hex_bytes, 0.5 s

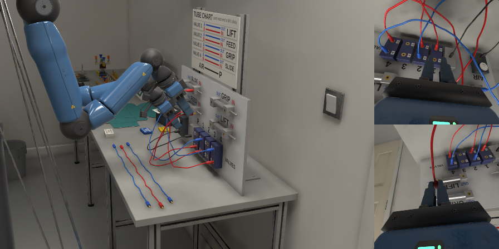R 10 428 1465, 54 82 20, -35 0 94, 11. L -33 564 1727, 54 82 19, -35 0 94, 19. Base. Camera 734, 1 31 95, 100 -2 0

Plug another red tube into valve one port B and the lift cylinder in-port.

6F47FCA3A800800800FEABC081A332800800800CD9800800800
